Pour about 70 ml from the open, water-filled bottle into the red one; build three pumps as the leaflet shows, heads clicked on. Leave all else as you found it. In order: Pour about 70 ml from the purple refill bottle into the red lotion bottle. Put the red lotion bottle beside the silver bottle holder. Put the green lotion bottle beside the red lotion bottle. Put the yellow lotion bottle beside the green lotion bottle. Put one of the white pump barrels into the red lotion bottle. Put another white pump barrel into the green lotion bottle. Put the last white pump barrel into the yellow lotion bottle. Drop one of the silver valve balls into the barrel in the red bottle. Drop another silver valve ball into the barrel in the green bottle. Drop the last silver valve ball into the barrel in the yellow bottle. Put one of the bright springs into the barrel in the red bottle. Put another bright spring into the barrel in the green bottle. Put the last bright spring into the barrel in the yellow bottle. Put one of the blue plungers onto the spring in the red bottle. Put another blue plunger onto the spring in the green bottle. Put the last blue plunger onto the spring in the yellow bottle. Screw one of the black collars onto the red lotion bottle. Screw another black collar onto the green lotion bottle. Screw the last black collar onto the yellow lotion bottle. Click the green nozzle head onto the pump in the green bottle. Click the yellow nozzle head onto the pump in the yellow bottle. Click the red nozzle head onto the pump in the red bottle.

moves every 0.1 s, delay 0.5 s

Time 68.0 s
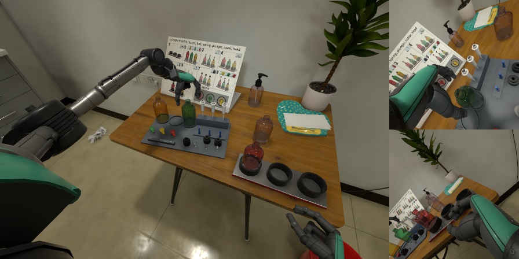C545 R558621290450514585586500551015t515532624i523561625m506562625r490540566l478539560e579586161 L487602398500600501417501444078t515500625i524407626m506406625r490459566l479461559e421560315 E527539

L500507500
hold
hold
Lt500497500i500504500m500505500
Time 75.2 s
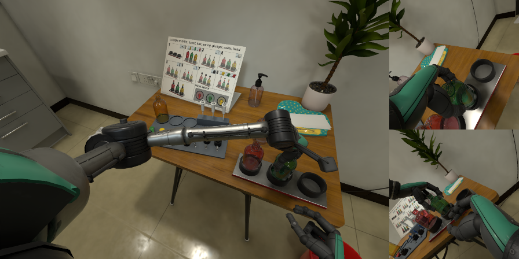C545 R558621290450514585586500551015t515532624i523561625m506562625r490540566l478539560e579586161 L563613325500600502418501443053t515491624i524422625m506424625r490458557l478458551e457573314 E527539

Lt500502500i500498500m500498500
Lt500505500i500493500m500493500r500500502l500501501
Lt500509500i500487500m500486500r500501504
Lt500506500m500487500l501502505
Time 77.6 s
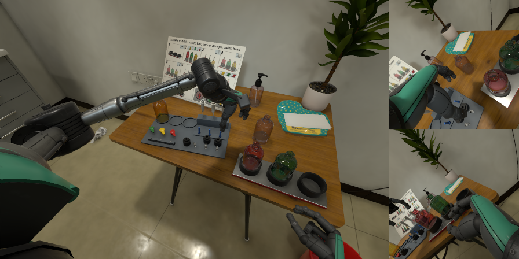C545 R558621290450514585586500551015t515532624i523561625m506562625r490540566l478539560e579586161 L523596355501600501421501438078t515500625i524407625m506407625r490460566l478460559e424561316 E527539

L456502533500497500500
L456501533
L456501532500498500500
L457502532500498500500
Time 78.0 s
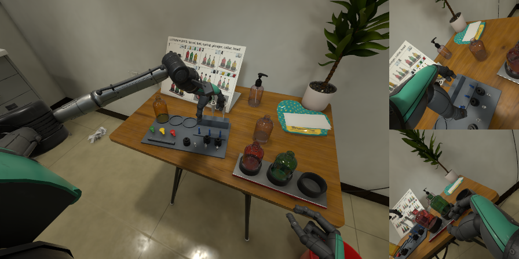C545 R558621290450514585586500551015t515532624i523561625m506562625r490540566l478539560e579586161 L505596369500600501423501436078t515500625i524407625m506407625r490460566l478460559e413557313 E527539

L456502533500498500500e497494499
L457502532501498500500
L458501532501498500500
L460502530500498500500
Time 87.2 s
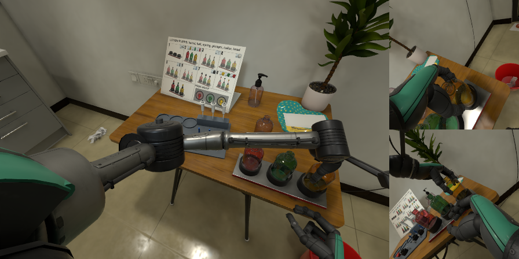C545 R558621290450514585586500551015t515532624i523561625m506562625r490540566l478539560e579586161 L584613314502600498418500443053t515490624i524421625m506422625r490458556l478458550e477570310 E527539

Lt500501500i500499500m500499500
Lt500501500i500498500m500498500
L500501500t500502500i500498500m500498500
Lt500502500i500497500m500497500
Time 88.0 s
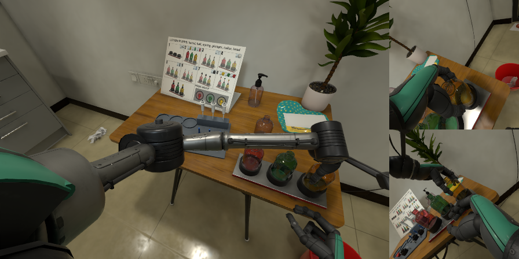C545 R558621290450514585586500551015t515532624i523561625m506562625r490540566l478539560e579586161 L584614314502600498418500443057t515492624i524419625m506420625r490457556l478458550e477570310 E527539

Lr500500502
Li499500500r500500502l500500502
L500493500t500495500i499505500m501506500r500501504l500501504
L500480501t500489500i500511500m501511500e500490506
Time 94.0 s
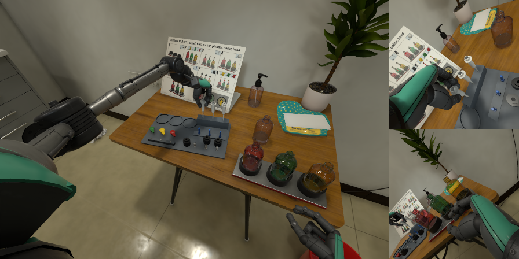C545 R558621290450514585586500551015t515532624i523561625m506562625r490540566l478539560e579586161 L503608396501600500417501444006t515466624i524442626m507447626r490460566l479461560e429560318 E527539

L501463499500501500500
L502458497
L505453493
L508452488
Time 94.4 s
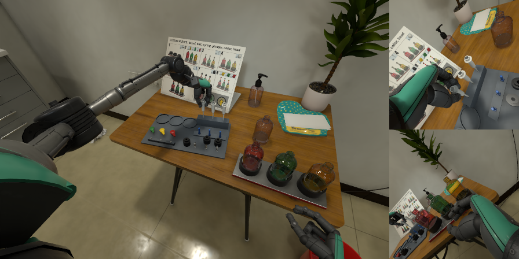C545 R558621290450514585586500551015t515532624i523561625m506562625r490540566l478539560e579586161 L503608396500600500417501444005t514464625i524442626m507446625r490460563l479461557e429560318 E527539

L512455481
L516460474
L522471466499499500500
L526482460
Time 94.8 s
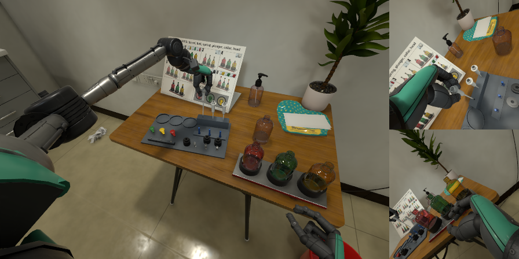C545 R558621290450514585586500551015t515532624i523561625m506562625r490540566l478539560e579586161 L503592395501600501417501445005t514464625i524442626m507446624r490460561l479460555e427555320 E527539

L528492456e499498500
L529496455e501498501
L529496454
L529497454
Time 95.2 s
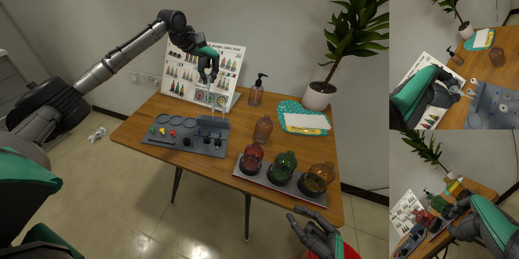C545 R558621290450514585586500551015t515532624i523561625m506562625r490540566l478539560e579586161 L508575386501600501417501444005t514464625i524442626m507446624r490460561l479460555e426550321 E527539

L529496454i499506498m500500501r500499499
L529497455
L528496456
L526497459499500501500
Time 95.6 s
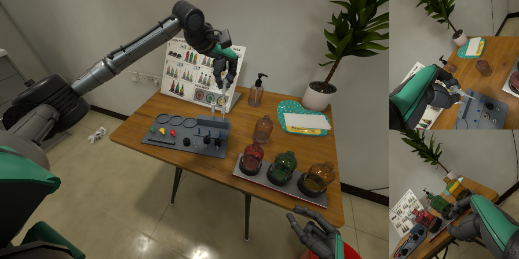C545 R558621290450514585586500551015t515532624i523561625m506562625r490540566l478539560e579586161 L520571368501600501417501444005t514464625i524442626m507446624r490460561l479460555e426548321 E527539

L522498466
L517499474
L511503483
L506507490t503494498
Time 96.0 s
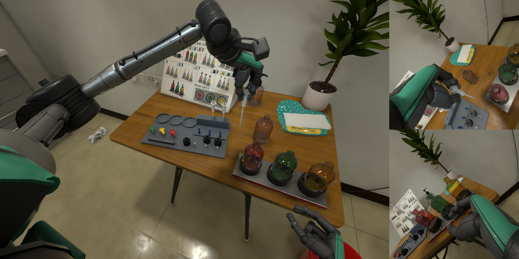C545 R558621290450514585586500551015t515532624i523561625m506562625r490540566l478539560e579586161 L530570352501600501417501444005t514464625i525443626m507446625r490459561l479460555e430550322 E527539

L502507495
hold
hold
hold
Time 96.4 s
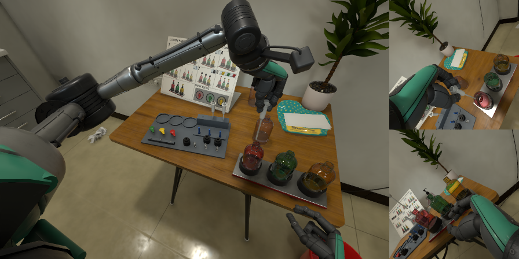C545 R558621290450514585586500551015t515532624i523561625m506562625r490540566l478539560e578586161 L540569336500600500417500444005t514464625i525443626m507446625r490459561l479460555e438550323 E527539

L498504500505500498500
L497510499509500497500
L497517498507500498500e489505497
L498523499e492506497
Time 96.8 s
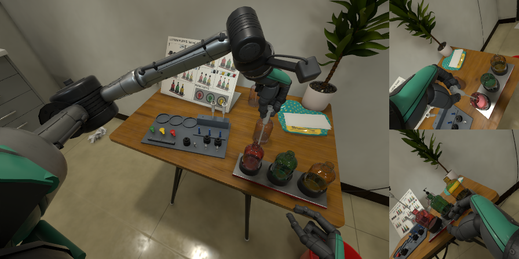C545 R558621290450514585586500551015t515532624i523561625m506562625r490540566l478539560e579586161 L541571334500600500417500444005t515464624i525443626m507446625r490459561l479460555e440551323 E527539

L500526500
L500527501
L500527500
L499527500
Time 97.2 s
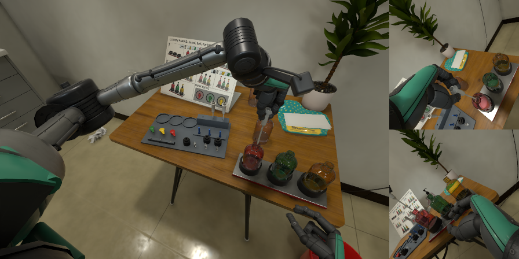C545 R558621290450514585586500551015t515532624i523561625m506562625r490540566l478539560e579586161 L540574334503600508418507444005t515464624i525443626m507446625r490459561l479460555e437553323 E527539

L499527500
L500527500
L500522499
L500516499
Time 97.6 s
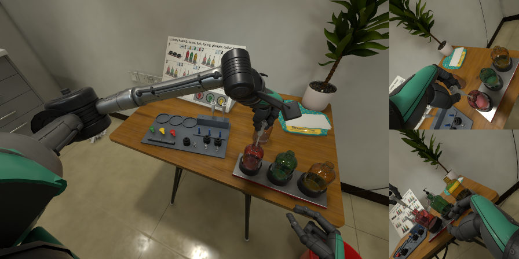C545 R558621290450514585586500551015t515532624i523561625m506562625r490540566l478539560e579586161 L540584334503600509418507444005t515464624i525443626m507446625r490459561l479460555e435556321 E527539

L500509500
hold
hold
Lt502495500i499504499
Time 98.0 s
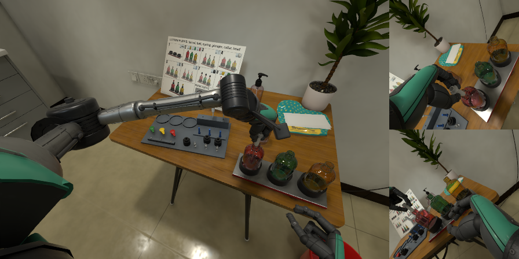C545 R558621290450514585586500551015t515532624i523561625m506562625r490540566l478539560e579586161 L540595334503600509418507444005t515464624i525443626m507446625r490459561l479460555e433560319 E527539

Lt501498500i500501500
Lt500501500i500499500m500499500
L500501500i500499500m500498500
Lt500502500i500498500m500497500
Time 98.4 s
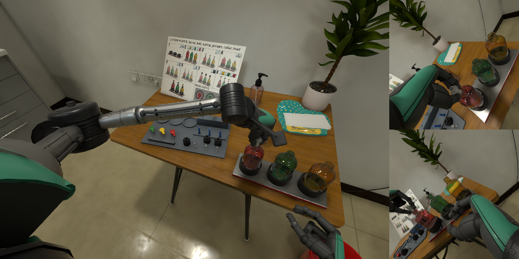C545 R558621290450514585586500551015t515532624i523561625m506562625r490540566l478539560e579586161 L540599334503600509418507444005t515464624i525443626m507446625r490459561l479460555e433562318 E527539

Lt500503500i500497500m500497500
Lt500504499i500496499m500495500
Li500496499
Lt500501500i500496500m500496501
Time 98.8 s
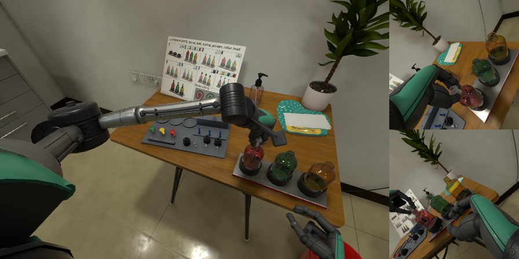C545 R558621290450514585586500551015t515532624i523561625m506562625r490540566l478539560e579586161 L540599334503600509418507444006t515465625i525442626m507446625r490459561l479460555e433562318 E527539

Lt500499500i500498500
Lt501502500i499497500m500495500r500500502l500500502
Li499498500m500496500r500501503
Li499499500
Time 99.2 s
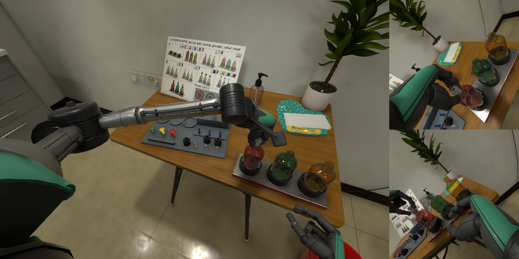C545 R558621290450514585586500551015t515532624i523561625m506562625r490540566l478539560e579586161 L540599334503600509418507444013t514468624i525439626m506442624r490459561l479460555e433562318 E527539

L500500500r500501503l500500502
Lt500503500i500498500m500497500
Lt500506500i500495500m500494500r500500502
Ll500501501
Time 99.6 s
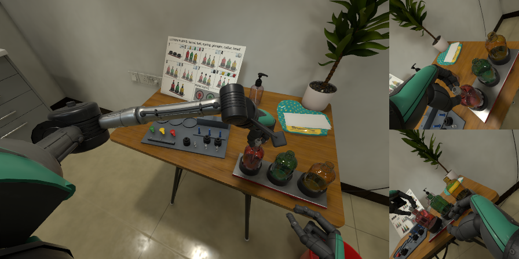C545 R558621290450514585586500551015t515532624i523561625m506562625r490540566l478539560e579586161 L540599334503600509418507444019t515470624i524435625m506437625r490459562l479460556e433562318 E527539

hold
L499498500t500502500i500498500m500498500
L498490503i500499500l501500500
L497483507
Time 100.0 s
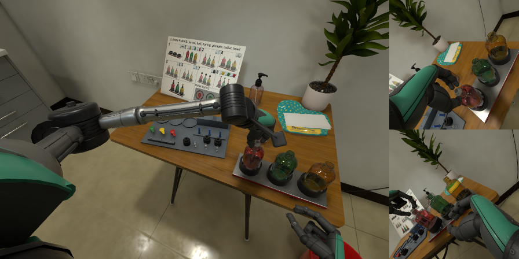C545 R558621290450514585586500551015t515532624i523561625m506562625r490540566l478539560e579586161 L540599334503600509418507444024t515473624i524433626m507434625r490460565l478460559e433562318 E527539

L494484514
L489490522499500500500e491489501
L485496531
L482499538498500500500
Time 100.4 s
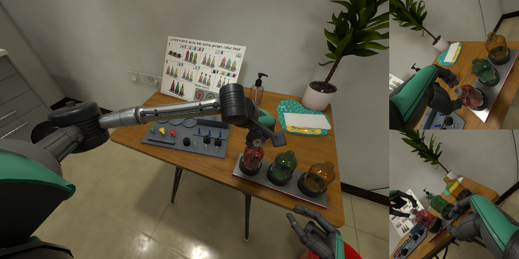C545 R558621290450514585586500551015t515532624i523561625m506562625r490540566l478539560e579586161 L540599334503600509418507444033t515477624i524429626m507429625r490460566l478461559e433562318 E527539

L480502542
L479501545498500501500
L479501546
L478500547499500500500
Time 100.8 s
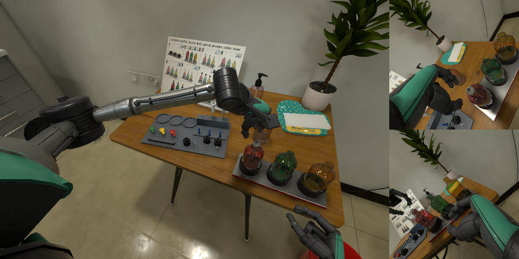C545 R558621290450514585586500551015t515532624i523561625m506562625r490540566l478539560e579586161 L537593342503600508418507444034t515478624i524429626m507428625r490460566l479461559e431559319 E527539

L478500547499500500500
L478501546499500500500
L480501544499500500500
L481501540499500500500
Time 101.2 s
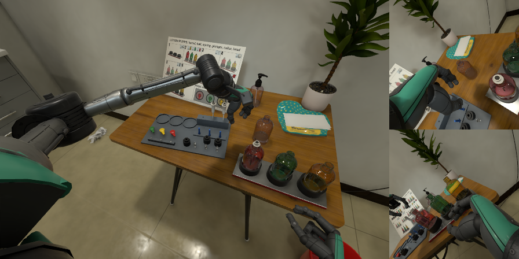C545 R558621290450514585586500551015t515532624i523561625m506562625r490540566l478539560e579586161 L529594359502600505417504444034t515478624i524429626m507428625r490460566l479461559e427557319 E527539

L485501533e510494505
L488501526500500501500
L492505517
L495509509
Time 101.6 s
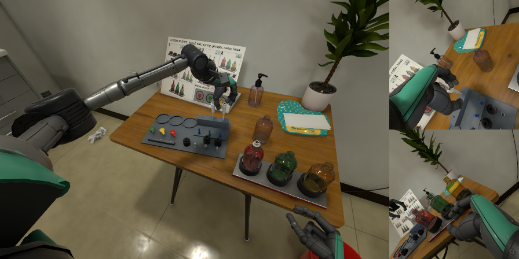C545 R558621290450514585586500551015t515532624i523561625m506562625r490540566l478539560e579586161 L520595378501600503417503444034t515478624i524429626m507428625r490460566l479461559e427555319 E527539

L497507504500499500500
hold
hold
hold
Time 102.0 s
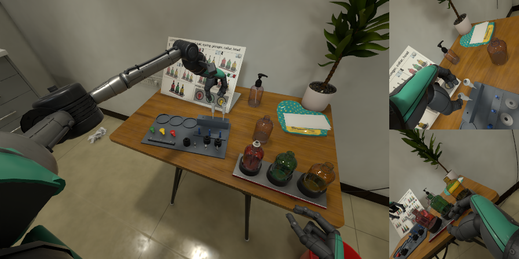C545 R558621290450514585586500551015t515532624i523561625m506562625r490540566l478539560e579586161 L514596391501600501417501445034t515478624i524429626m507428625r490460566l479461559e431553321 E527539

L501507499500501500500
L501515499
L501520499
L500519500
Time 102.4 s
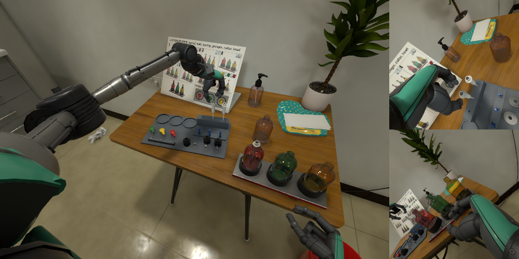C545 R558621290450514585586500551015t515532624i523561625m506562625r490540566l478539560e579586161 L513598393501600501417501444034t515478624i524429626m507428625r490460566l479461559e432554321 E527539

L500515500
L499511500
hold
L500501500
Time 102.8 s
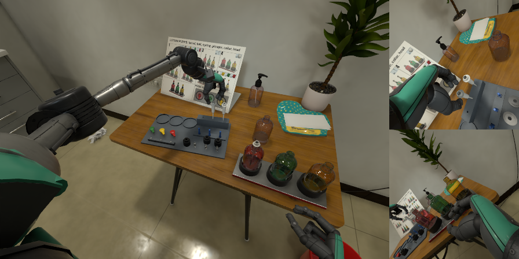C545 R558621290450514585586500551015t515532624i523561625m506562625r490540566l478539560e579586161 L514602393501600501417501445034t515478624i524429626m507428625r490460566l479461559e433555321 E527539

hold
Lt500496500i500506500m500505500
hold
Lt500496500i500506500m500505500
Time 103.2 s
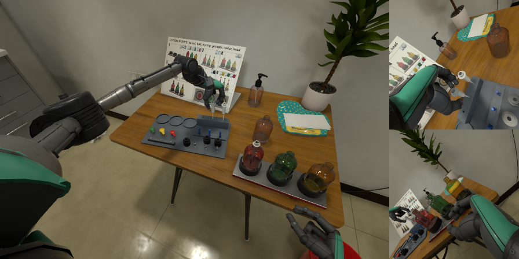C545 R558621290450514585586500551015t515532624i523561625m506562625r490540566l478539560e579586161 L513608393501600501417501445034t515478624i524429626m507428625r490460566l479461559e433558320 E527539

Lt500497500i500506500m500505500
Lt500497500i500506500m500505500
Lt500497500i500506500m500505500
Lt500496500i500506500m500505500
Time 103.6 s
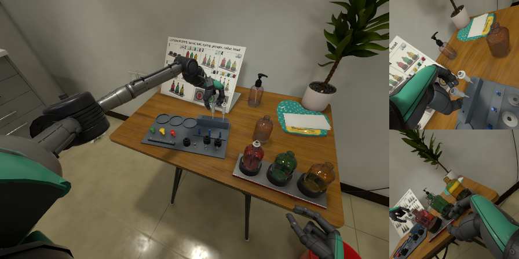C545 R558621290450514585586500551015t515532624i523561625m506562625r490540566l478539560e579586161 L514608393501600501417501445029t515476624i524432626m507431625r490460566l479461559e433558320 E527539

Lt500496500i500506500m500505500
Lt500496501i500506500m500505500
Lt500496500i500506499m500506499
Lt500501500i500502499m500506500
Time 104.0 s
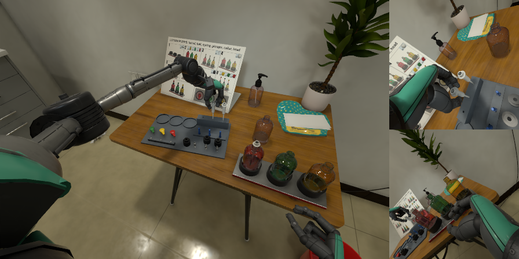C545 R558621290450514585586500551015t515532624i523561625m506562625r490540566l478539560e579586161 L514608393501600501417501445018t515472624i524439626m507437625r490460566l479461559e433558320 E527539

Lt500498499i499502499m500503500
Lt501492498i499504499m500500499r500500499l500500499
Lr500500497l500500498
Ll500500497
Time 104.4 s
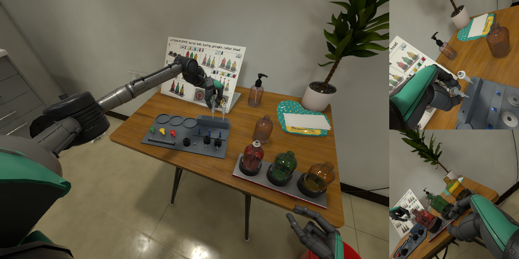C545 R558621290450514585586500551015t515532624i523561625m506562625r490540566l478539560e579586161 L514608393501600501417501445010t515469625i524445626m507443626r490460566l479461559e433558320 E527539

Lt501494499m499501499r500500497
Li498505498r500499498l500499498
hold
hold
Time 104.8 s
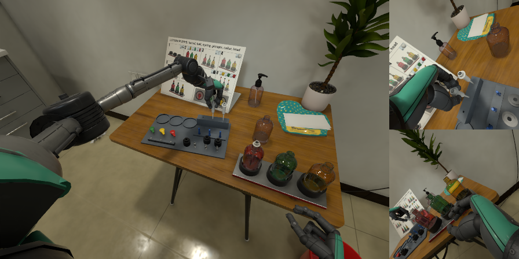C545 R558621290450514585586500551015t515532624i523561625m506562625r490540566l478539560e579586161 L514608393501600501417501445007t515468624i524446626m507446625r490460565l479461559e433558320 E527539

L500487500
L500473500499500500500
L501461499
L502457497
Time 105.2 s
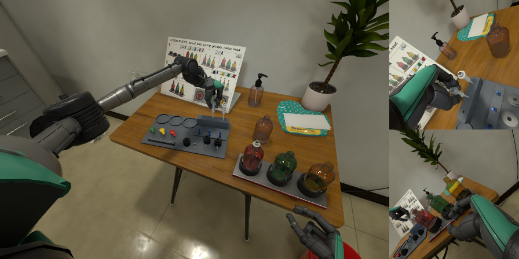C545 R558621290450514585586500551015t515532624i523561625m506562625r490540566l478539560e579586161 L514608393501600501417501445006t514467625i524446626m506446624r490459562l479460556e433558320 E527539

L504452495500501500500
L505451492500502500500e500480505
L506455491500503500500
L507461491
